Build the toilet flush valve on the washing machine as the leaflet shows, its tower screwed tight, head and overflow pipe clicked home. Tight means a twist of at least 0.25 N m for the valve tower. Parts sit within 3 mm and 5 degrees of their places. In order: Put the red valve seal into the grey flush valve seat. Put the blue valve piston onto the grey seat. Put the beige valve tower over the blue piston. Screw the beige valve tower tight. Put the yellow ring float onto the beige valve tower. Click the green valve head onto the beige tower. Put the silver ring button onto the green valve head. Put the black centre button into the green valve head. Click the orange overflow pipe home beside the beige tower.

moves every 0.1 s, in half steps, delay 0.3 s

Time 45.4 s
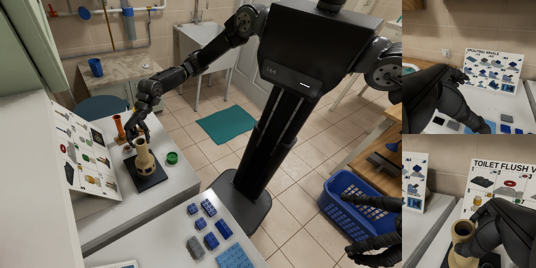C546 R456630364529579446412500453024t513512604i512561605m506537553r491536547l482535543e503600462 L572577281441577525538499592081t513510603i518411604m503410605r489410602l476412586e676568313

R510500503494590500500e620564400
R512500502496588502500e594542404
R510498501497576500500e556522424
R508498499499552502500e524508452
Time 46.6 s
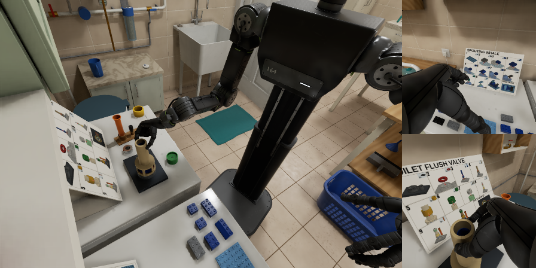C546 R458630364465575444415500552024t513512604i513560605m506537553r491536547l482535543e537619435 L573577281441577525538499592081t513510603i518411604m503410605r489410602l476412586e676568313

hold
hold
Rt501507500i501493499
Rt499500500i500499500
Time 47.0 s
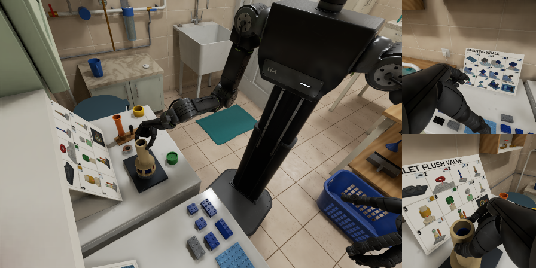C546 R458630364464576445416500554024t513512604i513560605m506537553r491536547l482535543e537619434 L573577281441577525538499592081t513510603i518411604m503410605r489410602l476412586e676568313

Rt500499500i500501500
R499498504499496502500t500499500i500502500
R496500505496480502500t500499500i500502500e481496539
R495502506492458504500t500498500i500503500e460490576
R494502508489436504500t500493500i500510500m500499503r500499503l500499502e439476610
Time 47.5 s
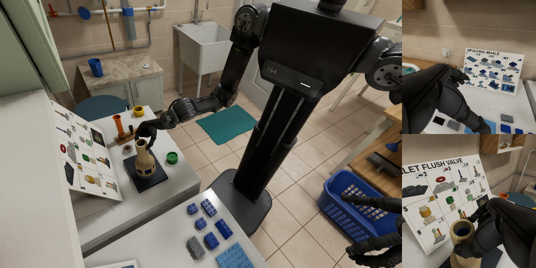C546 R458630364464576445416500554027t513510605i513561606m506537553r491536547l482535543e537619434 L573577280441577525538499592081t513510603i518411604m503410605r489410602l476412586e676568313

R492500506487420503500t500492500i500511500m500499506e415458627
R491500505489412501500t500495500m500499506r500498506l501498504e386430629
R492500504490410499500t500499500m500500505r500500503l500500503e363402620
R492498501494410498500t500502500m500500505r500500503l500500503
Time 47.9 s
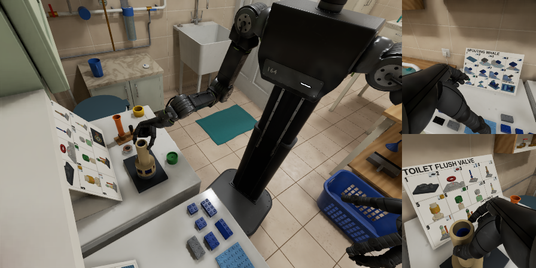C546 R457631364476573436406499535032t513507605i513566606m506537554r491536547l481535543e532617445 L573577280441577525538499592081t513510603i518411604m503410605r489410602l476412586e676568313

R494498498498412499500m499501505
R491498498506420500500t500502500m499501506r500500502
R486498498510428503500m499502506l501500501e395386485
R485498496515430510500m500502506
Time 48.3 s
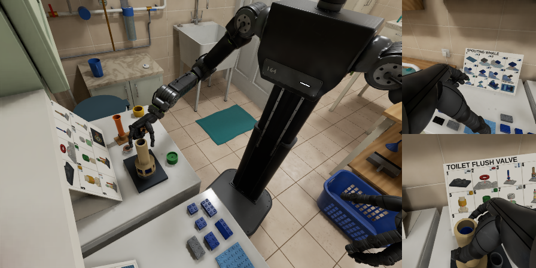C546 R458631363514569429402499480040t513503605i513574606m506536558r491535552l481534548e509602466 L573577281441577525538500592081t513510603i518411604m503410605r489410602l476412586e676568313

R494492492516420516500m500501504r500500501
R501488493516414524500l500499501
R506488492517410530500m500500501r500499501
R506492492516410540500
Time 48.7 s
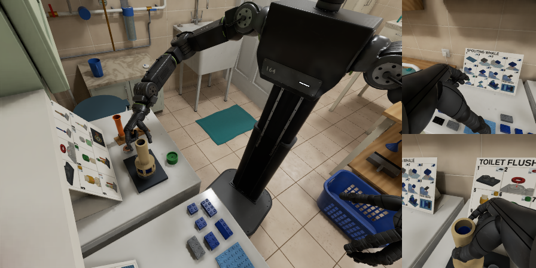C546 R456631364543573448422501437039t513504605i513574606m505537563r491535554l482534549e488581466 L572577281441577525538499593081t513510603i518411604m503410605r489410602l476412586e676568313

R508494491514410548500
R509496492509410555500e477480444
R512496495502412559500m500499499e481478463
R510496501495418559500
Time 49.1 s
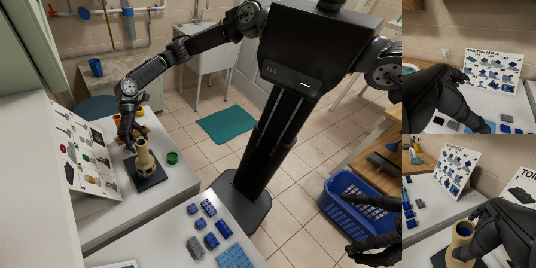C546 R456630363546588486474499404038t513505605i513574606m505537564r491534555l482533550e483582450 L572577281441577525538500593081t513510603i518411604m503410605r489410602l476412586e676568313

R510496503488428552500m500500499
R507496504488446539500
R505498504492470522500
hold
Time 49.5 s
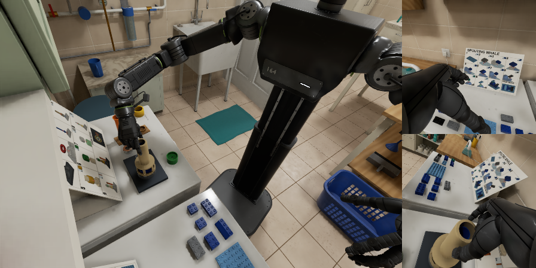C546 R457630362513599503528500404038t513505605i513574606m505536563r491534555l482533550e481579446 L572577280441577525538499593081t513510603i518411604m503410605r489410602l476412586e677568313

hold
hold
hold
Rt500504500i500496500
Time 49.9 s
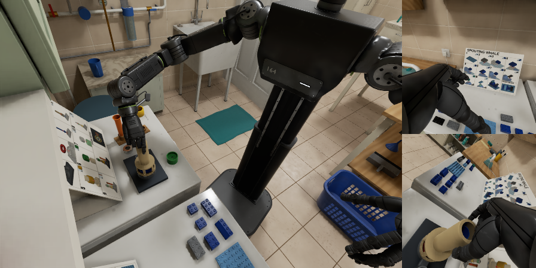C546 R457630363499600500545500411038t513505605i513574606m505537563r491534555l482533550e481579446 L572577281441577525538499592081t513510603i518411604m503410605r489410602l476412586e676568313

R500500503t500509500i500490500
Rt500511500i500489500
Rt500510500i500489500
Rt500498500i500494500
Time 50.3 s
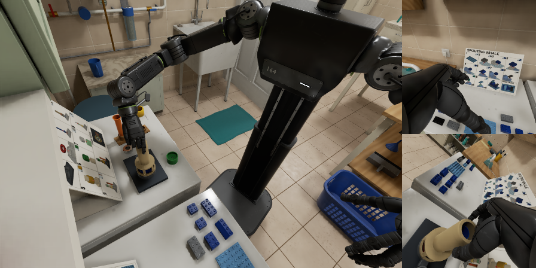C546 R457630363500600500545500411035t513507605i513572606m505537563r491534555l482533550e481579446 L572577281441577525538499592081t513510603i518411604m503410605r489410602l476412586e677568313

Rt500499500i500498500
Rt500509499i501490498m500500499r500500499l501500499
R502500501501502498500t501519497i502481495m500500497r500500497l501500498
R500500503504520493500t502524494i503476492
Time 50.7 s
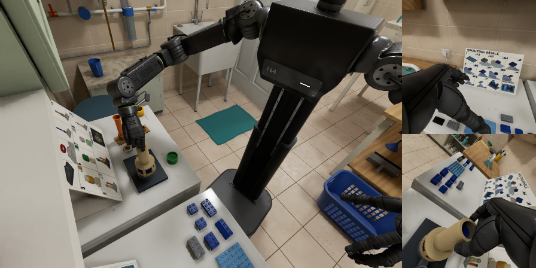C546 R457630363500600500545500411026t513511605i513563606m505537563r491534555l482533550e481579446 L572577281441577525538499592081t513510603i518411604m503410605r489410602l476412586e676568313

R499498502504540485500m500500497r500500498l501500498
R497498503506562477500t502525494i503475492m500500497r500500498l501500498
R496498505504578470500t503525494r500500498
R495500506501586467500m500500497r500500498l500500498
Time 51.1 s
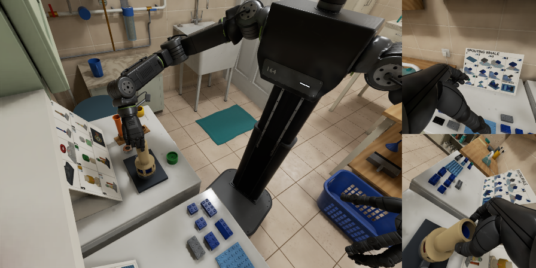C546 R457631363504600502535500406023t512513604i513561605m505537559r491534553l482533548e481579447 L572577281441577525538499592081t513510603i518411604m503410605r489410602l476412586e677568313

R496500507497588466500
R498500509491588467500m500500498r500500498l500500498e508492546
R497502510487588468500m500500498r500501498l500501498
R498502512483588470500
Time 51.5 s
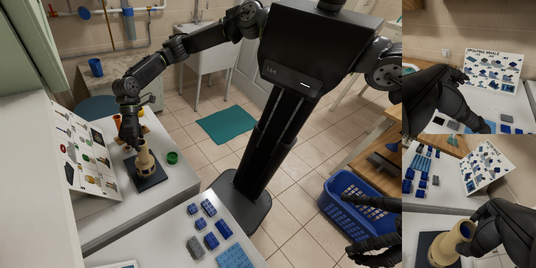C546 R457631363521598498491500400023t511513604i512560605m505537556r492534551l482533546e482579451 L572577281441577525538499592081t513510603i518411604m503410605r489410602l476412586e677568313

R501502511479588472500
R505504512475588474500m500501499r500501499l500501499
R509504511472586477500
R511504509470586483500e571578528
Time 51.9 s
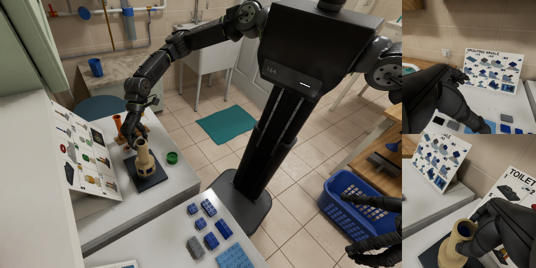C546 R456631363533590471434500425023t512513604i512561605m505537554r492534549l482534544e485578462 L573577281441577525538499592081t513510603i518411604m503410605r489410602l476412586e676568313

R512504507468588486500
R514504509465590492500t505524494r500501499l500501500
R515504507466592497500
R516506506466592503500
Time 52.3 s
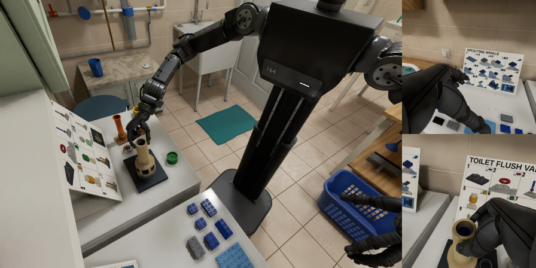C546 R457631364520578441405501469023t510514604i512561605m505538553r492535548l482535543e496589468 L572577281441577525538499592081t513510603i518411604m503410605r489410602l476412586e676568313

R515506504466588506500e665610409
R514504502476570506500e631574412
R498496499510476498500e453472525
hold
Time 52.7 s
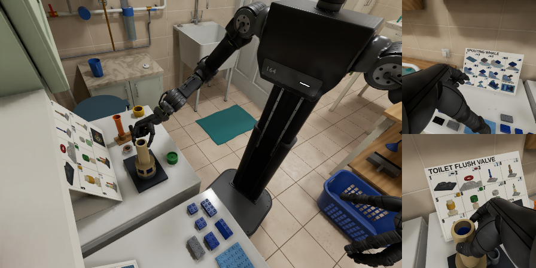C546 R457631365487565425402500517023t511514604i512561605m505538553r492536547l481535543e516607463 L572577281441577525538499592081t513510603i518411604m503410605r489410602l476412586e676568313

Rt505521495i505473492
Ri505472491
hold
R504498498500502500500t503525494i503475492
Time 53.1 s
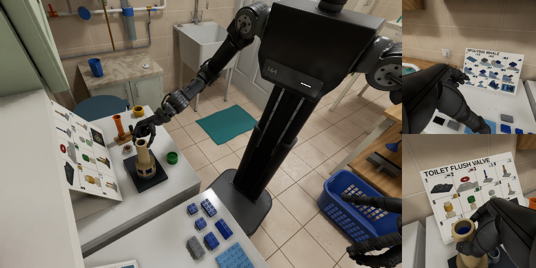C546 R457631365489566426401500515022t512515604i512562605m505538553r492536547l481535543e519609461 L572577281441577525538499592081t513510603i518411604m503410605r489410602l476412586e676568313

R506498500500508500500
R507498501500516500500
R508498499500524500500
R508498499500530500500
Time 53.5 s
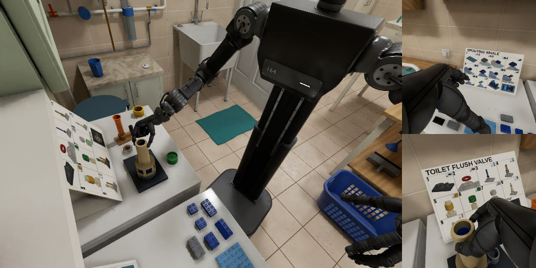C546 R457631365489566426401500515023t512514604i512561605m505538553r492536547l481535543e518608462 L572577281441577525538499592081t513510603i518411604m503410605r489410602l476412586e676568313

R508498499500532500500
R508500499500530500500
R507500498500530500500
R507500498500530500500
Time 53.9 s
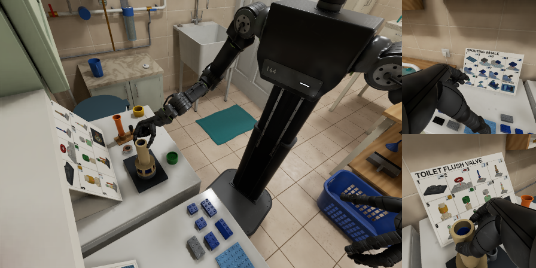C546 R458631365476566429405500532023t511514604i512561606m505538553r492536547l481535543e525613455 L572577281441577525538499593081t513510603i518411604m503410605r489410602l476412586e676568313

R507498498500526500500
R506498500500520500500
hold
hold
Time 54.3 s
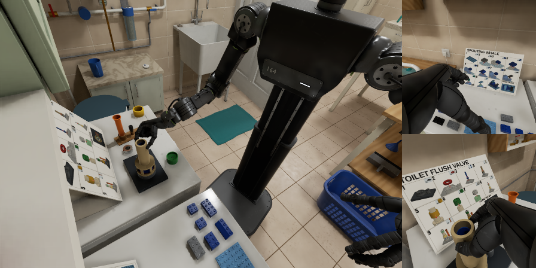C546 R458631365464566434412500548023t512514604i512561606m505538553r492536547l481535543e531617447 L572577281441577525538499593081t513510603i518411604m503410605r489410602l476412586e676568313

R503498500
hold
hold
Rt502513498i502485497
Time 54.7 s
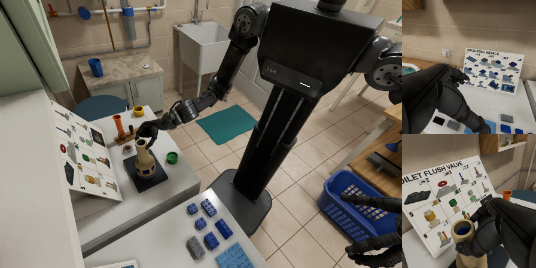C546 R458631365461566436415500552023t512514604i512561606m505538553r492536547l481535543e533617445 L572577281441577525538499592081t513510603i518411604m503410605r489410602l476412586e676568313

Rt500501500i500499500
Rt500499500i500501500e494498500
R503498500500496500500t500498500i500501500
R499498502504476498500i500501500
R495500503507452498500t500497500i500501500
R490500502513426497500t501493500i501506499m500499503r500499502l500500501e403446596
R489500501515406497500t501491500i502511499m500500505r500499503l501498504e367412608
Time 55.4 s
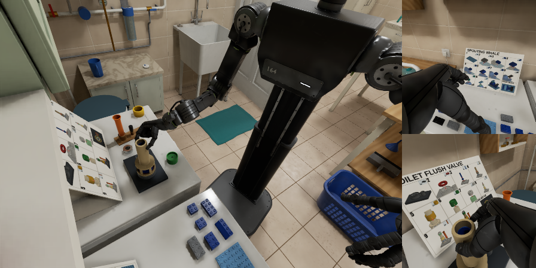C546 R458631364461566436414500552026t511513604i511565606m505538553r492536547l481535543e532617445 L573577281441577525538499592081t513510603i518411604m503410605r489410602l476412586e676568313

R490498499517396499500t501494500m500500505r500497504l500499503e345378600
R491496498515394497500i501503500m500501504r500499505l500498504
R491496498513402500500t501500500i500499500m500501505l500500502
R490498497513412503500i500498500r500501503
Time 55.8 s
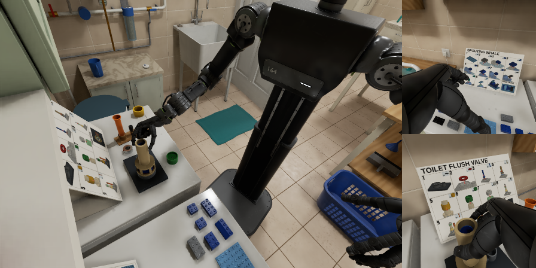C546 R458631363489571431401499514035t512506604i512572605m505537555r492535549l482535544e517609459 L573577281441577525538499592081t513510603i518411604m503410605r489410602l476412586e676568313

R488500495513420506500m500498507r500500502l500500501
R490498494512420507500m500498508
R494496492509418508500m500499508l501499502
R502494488507408511500m500501506
